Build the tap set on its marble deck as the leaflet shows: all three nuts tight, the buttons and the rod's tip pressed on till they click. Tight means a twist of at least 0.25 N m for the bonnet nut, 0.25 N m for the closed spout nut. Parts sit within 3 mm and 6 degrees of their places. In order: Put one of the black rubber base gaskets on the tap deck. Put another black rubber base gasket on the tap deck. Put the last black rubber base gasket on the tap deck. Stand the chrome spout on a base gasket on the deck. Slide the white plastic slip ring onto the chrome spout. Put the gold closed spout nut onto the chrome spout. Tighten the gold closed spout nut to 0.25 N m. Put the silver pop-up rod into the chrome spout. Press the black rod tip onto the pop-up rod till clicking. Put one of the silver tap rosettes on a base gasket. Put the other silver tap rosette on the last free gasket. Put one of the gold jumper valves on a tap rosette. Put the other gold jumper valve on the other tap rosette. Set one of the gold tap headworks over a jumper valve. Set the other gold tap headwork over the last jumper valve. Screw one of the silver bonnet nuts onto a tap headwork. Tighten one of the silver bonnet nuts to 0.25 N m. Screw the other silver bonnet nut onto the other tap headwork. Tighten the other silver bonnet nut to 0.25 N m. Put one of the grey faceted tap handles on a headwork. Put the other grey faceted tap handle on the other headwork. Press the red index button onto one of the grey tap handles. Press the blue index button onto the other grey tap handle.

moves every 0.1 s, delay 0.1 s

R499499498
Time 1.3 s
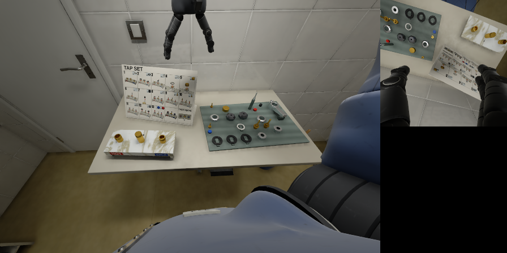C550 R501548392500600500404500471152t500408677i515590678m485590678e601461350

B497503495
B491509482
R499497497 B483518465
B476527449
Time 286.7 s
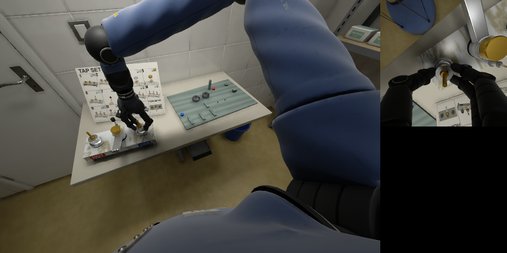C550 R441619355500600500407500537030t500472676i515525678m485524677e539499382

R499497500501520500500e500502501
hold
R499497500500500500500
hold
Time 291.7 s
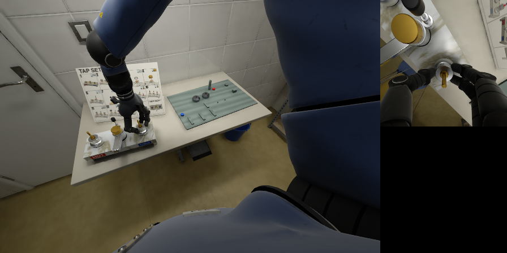C550 R441619354500600500542500591030t500472676i515525677m485526677e527465360

R499498500500553499500i500486496
R499498500500552499500e507516513
R499498500500552500500
R499498500501553499500
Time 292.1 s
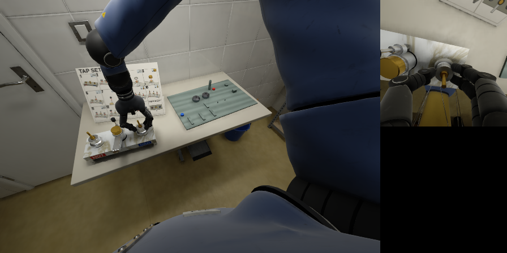C550 R441620354500600499593500538030t500472676i515525677m485526677e530471365

R499498500500553499500e506515511
R499498499500552499500
R499498499500552500500e507515510
R499498499500552500500
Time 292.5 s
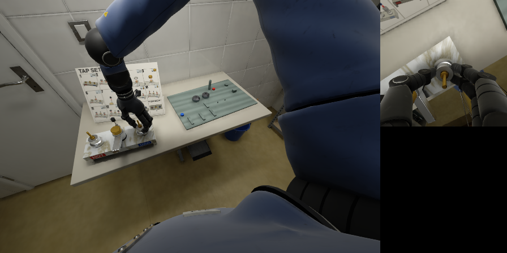C550 R440620355500600499593500463030t500473676i515526678m485526677e532477369

R499498499500552500500e506515510
R499498499500552499500
R499498499500550500500
R499498499500549500500e506514509
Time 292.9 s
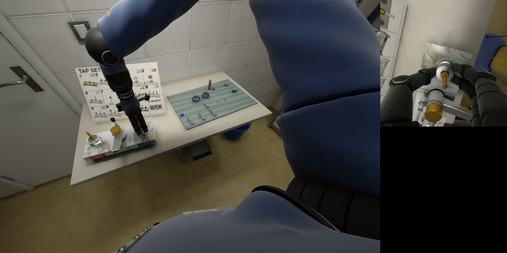C550 R440620355500600500543500410030t500473676i515526678m485526677e534483373

R499498499500549500500
R498498499500549500500e504513507
R498498499500550500500
R498498499500546500500
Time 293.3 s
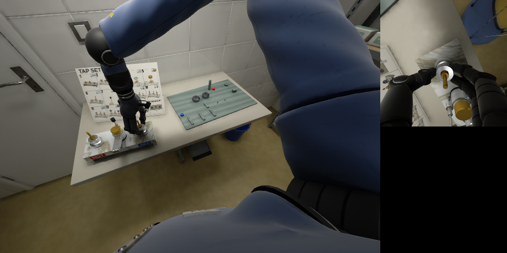C550 R441620355500600500473500404030t500473676i515526678m485526677e536488377

R498498499500538500500e503510505
R498498500500532500500
R498497500500529500500
R498498500500528500500
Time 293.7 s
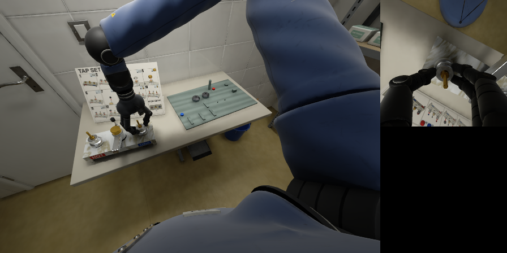C550 R441620355500600500425500434030t500473676i515526678m485526677e537492379

R498498500500528500500i500484494e502506503
R498498500500528500500
R498498500500528500500
R498497500500528500500
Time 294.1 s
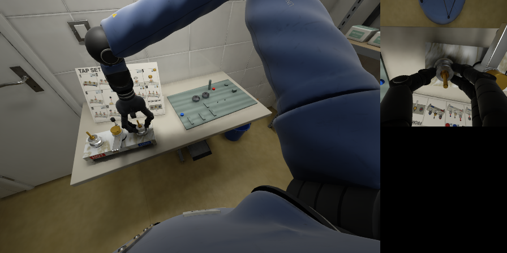C550 R441620355500600500405500469030t500473676i515526678m485526677e538495380

R498498500500529500500e501506503
R498498500501529500500
R498498500501529500500
R498498500500526500500
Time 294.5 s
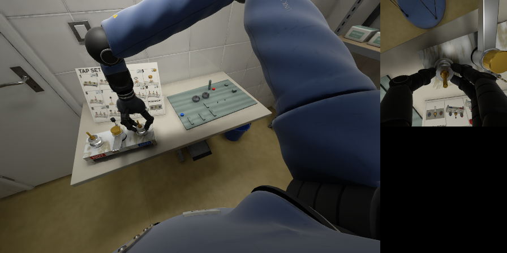C550 R441620354500600500400500509030t500473676i515525678m485526677e538498381

R499499499500492500500e501499500
hold
hold
hold
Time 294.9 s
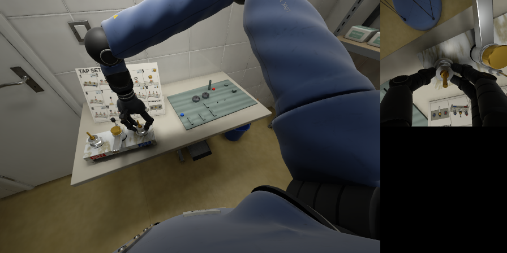C550 R441620354500600500401500512030t500473676i515526677m485525677e538499382

hold
Rt500512496i500491498m500493498
Rt500502500i500498500m500499500
Rt500499500i500501500m500501500
Rt500498500i500502500m500502500
Rt500497500i500504500m500503500
Rt500495500i500505500m500505500
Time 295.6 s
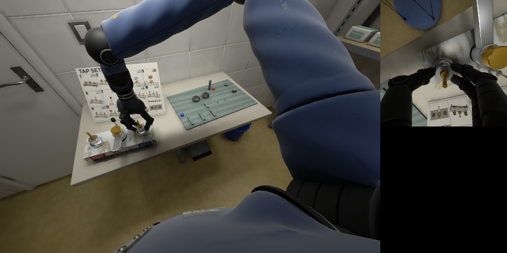C550 R441620354500600500401500512035t500470677i515528678m485527677e539499382

R500499499t500495499i500505500m500506500
hold
Rt500499500m500502501
hold
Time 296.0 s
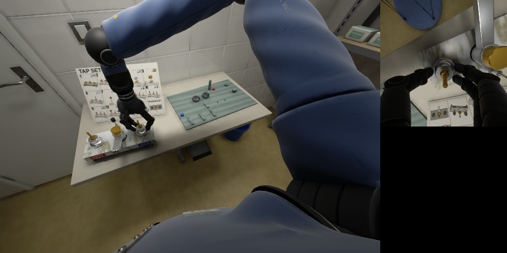C550 R441620354500600500401500512045t500465676i515533678m485533677e539499382

R499495499
R499487499
R499474499
R500458498m500501500e509476490
R504454503e514467486
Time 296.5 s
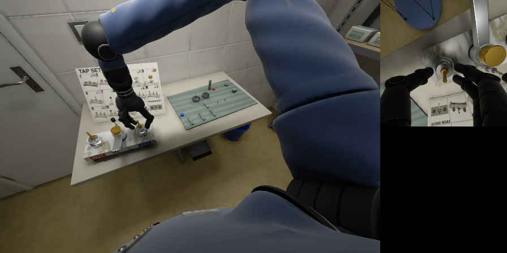C550 R441615354500600500401500512045t500465677i515533678m485533678e540496380

R514467515500498500500e521465484
R524486528500495500500t500493500i500507500m500506500e530478490
R534501539500490500500m500507500e538496499
R540509545500484500500e543506503
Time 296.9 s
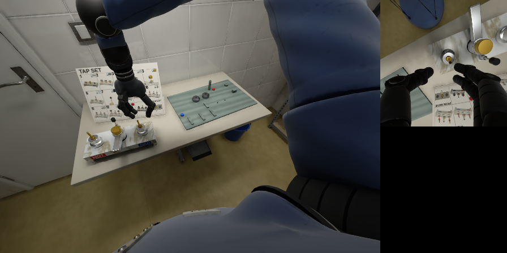C549 R447602361500600501400500509047t500464677i515534678m485535678e549482375

R543514548500478500500i500503500e543509504
R543516547500473500500e540509502
R543517547501470500500e538509501
R542517546501468500500e535509500
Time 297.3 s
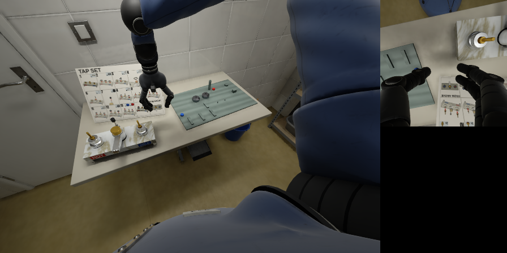C550 R464607380499600499402499478059t500459677i515540678m485540678e567485376

R543517548501465500500e532508499
R544517548501465500500e529508499
R543516547501467500500e526508499
R543516547501470500500e526516502
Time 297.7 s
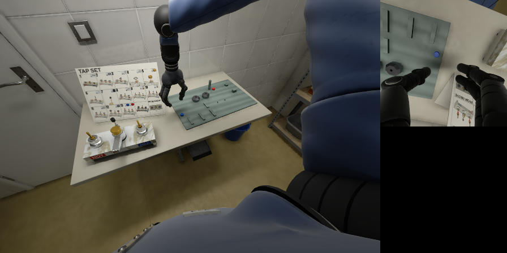C550 R482615400499600498424498435059t500459677i515540678m485540678e580488375

R543517548501473500500e528524504
R542517547501478500500e525529506
R538515542501484500500e522530506
R530511533501490500500e515523505
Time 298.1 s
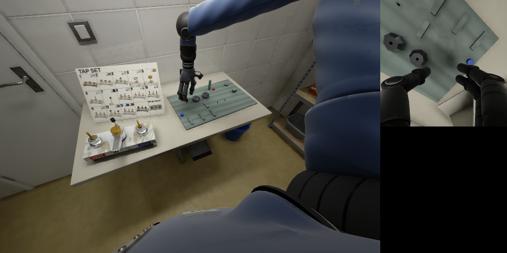C550 R500623420498600497454497411059t500458677i515540678m485540678e591496376

R522508524
R513504516502498499500
R505501507
hold
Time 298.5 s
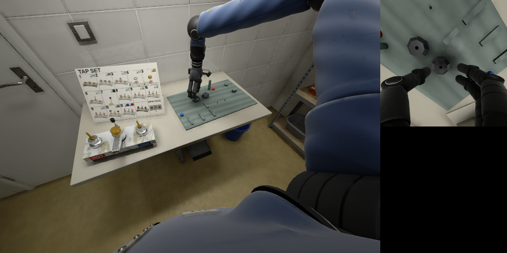C550 R510627432498600497463497407059t500458677i515540678m485540678e596502377

hold
hold
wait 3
R499498498
hold
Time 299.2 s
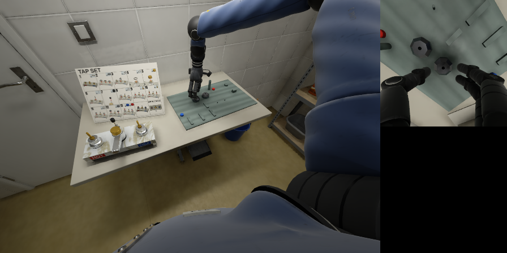C550 R511627432499600498463498407059t500458677i515540678m485540678e596502377

hold
R500508500
R501518501
R501522501499501500500
R500518500
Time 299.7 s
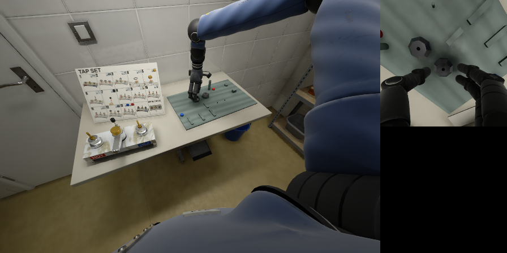C550 R511631433499600498463498407059t500458677i515540678m485540678e596505378

R499512499500500500500
R499507498t500504500i500496500m500495500e502512503
Rt500505500i500495500e503510502
Rt500505500m500495500
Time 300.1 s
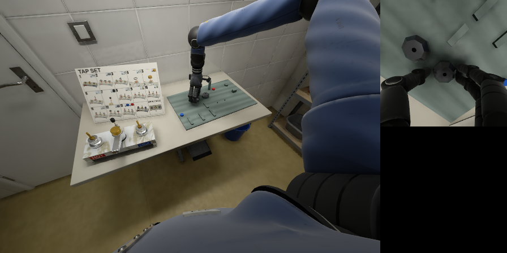C550 R511637433499600498463497407058t500459677i515540678m485540678e595509380

Rt500505500i500495500m500495500
Rt500505500i500495500m500494500
Rt500501500
Rt500504499i500498500m500497499
Rt500510497i500495499m500494498
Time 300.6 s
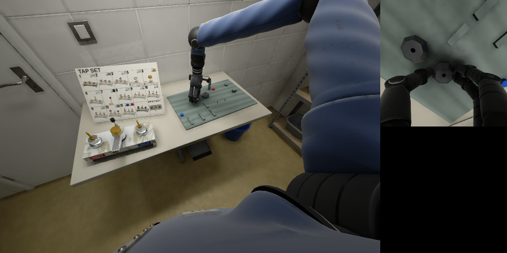C550 R511637433499600498463497407047t500464677i515534678m485534679e596510380

Rt500516496i500491498m500490497
Ri500490497m500489497
Rt500516496i500488497m500488497
R500497499t500515496
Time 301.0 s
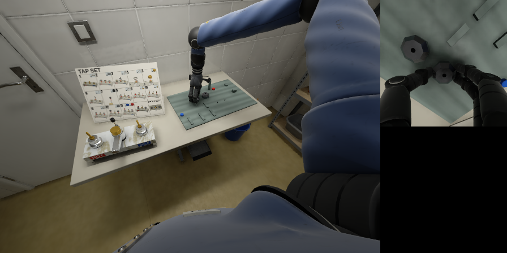C550 R511637433499600498463497407045t500466676i515534678m485533678e596510380

R500496499
R499491499
R497487497
R489485489
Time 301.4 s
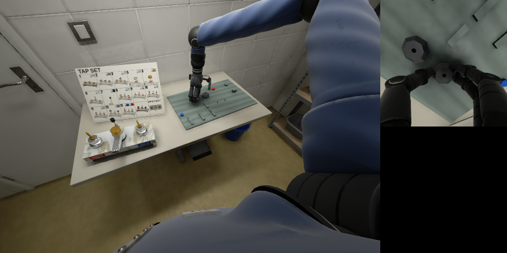C550 R511636433499600498463497407045t500466676i515534678m485533678e596509379

R479485479
R468483469500501500500
R461481462500502500500e481490502
R456479459500503500500e475489503
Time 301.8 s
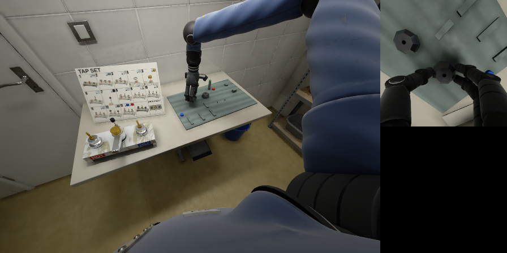C550 R503630425499600498462498407045t500466676i515534678m485533678e594506379

R453478458500504500500e473489503
R452478458499505500500e471491504
R451478458499506500500e467491504
R450477459499507500500e465491503
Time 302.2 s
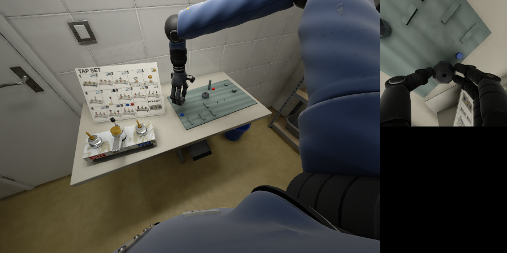C550 R485622409499600499457498410045t500466676i515534678m485533678e583500380

R450478460499507500500e464492502
R450478461499507500500e462492501
R449477460499508501500e460491500
R449478460499508500500e459491499
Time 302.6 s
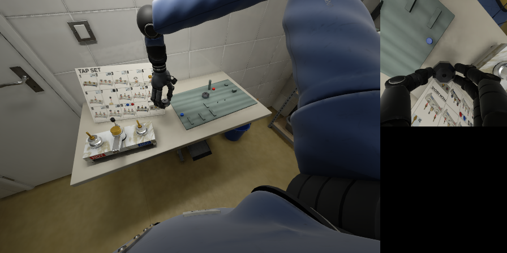C550 R464613393499600498448498415045t500466676i515534678m485533678e567495381

R449478461500508500500e455481493
R448478461500508500500e452474487
R449477462500508500500e453479487
R449478462499507501500e455489489
